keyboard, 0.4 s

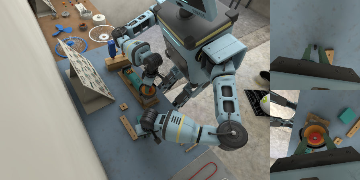R 100 735 558, 0 100 1, -38 1 -92, 55. L 80 837 308, 0 100 -1, -96 0 -29, 25. Base. Camera 861, 2 81 59, 100 -3 0

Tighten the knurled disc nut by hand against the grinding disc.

R> x6
